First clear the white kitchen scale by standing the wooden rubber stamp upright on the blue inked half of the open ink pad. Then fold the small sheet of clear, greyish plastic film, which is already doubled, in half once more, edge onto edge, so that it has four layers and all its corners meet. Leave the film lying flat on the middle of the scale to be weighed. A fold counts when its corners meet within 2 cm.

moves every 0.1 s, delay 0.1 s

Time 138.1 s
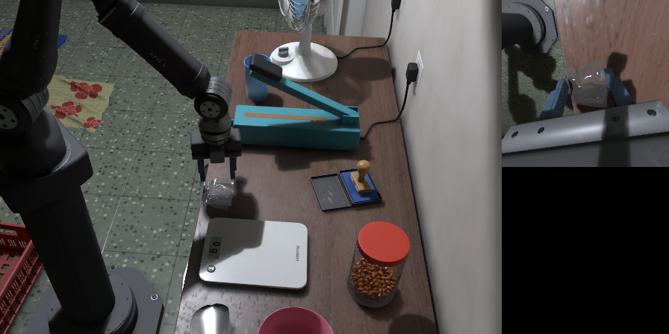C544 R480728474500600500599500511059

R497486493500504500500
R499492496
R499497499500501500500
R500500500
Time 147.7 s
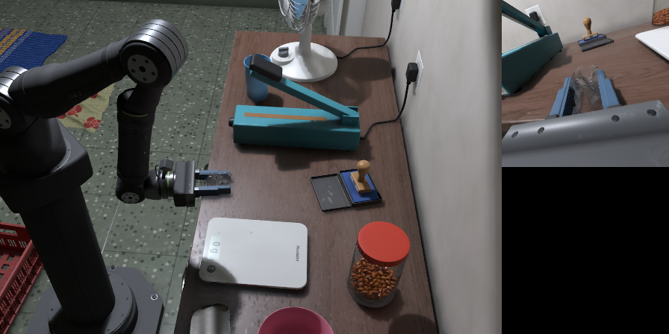C544 R487732474600500505505500400037

hold
R500502499500500500508
R500502497500501500516
R500502495
R500502494500501500514
R500502494
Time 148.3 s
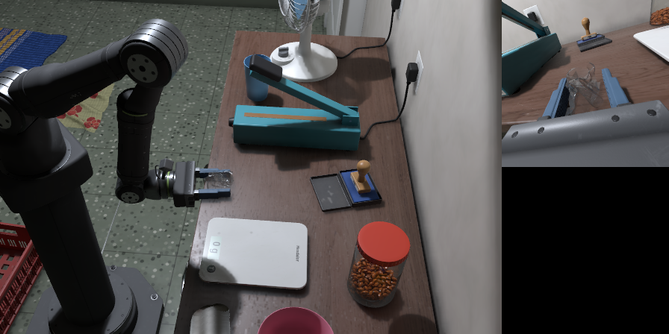C544 R487732473600500504504500400053

R500502495500501500508
R499502494
R499502494500501500508
R499502494
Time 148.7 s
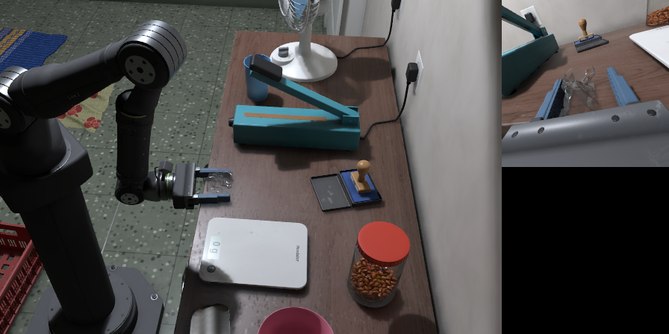C544 R487732471600500502502500400068

R500502495500501500508
R500502494
R500502494500501500508
R499502494
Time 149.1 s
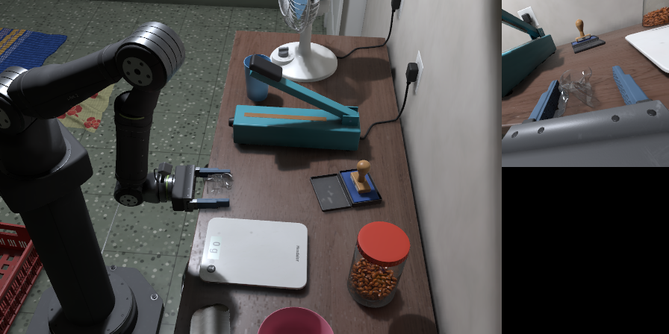C544 R487732469600500501501500400084

R499502494500501500508
R499502494
R500502494500501500508
R499502494
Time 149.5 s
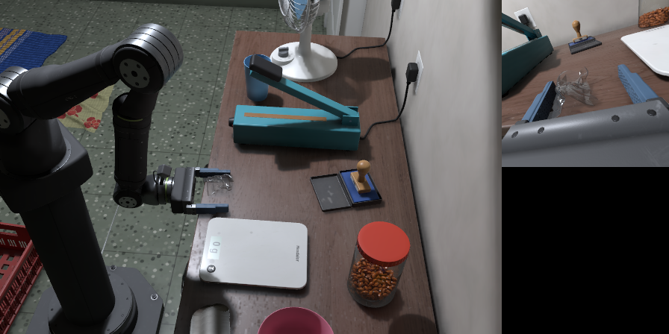C544 R487732467600500500500500400100

R499502494500501500500
hold
hold
hold
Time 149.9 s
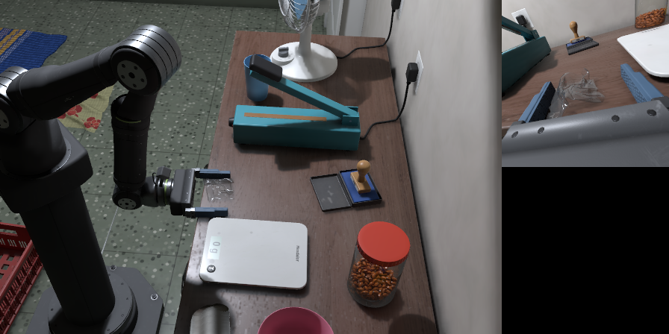C544 R487732465600500498498500400107

hold
hold
hold
hold
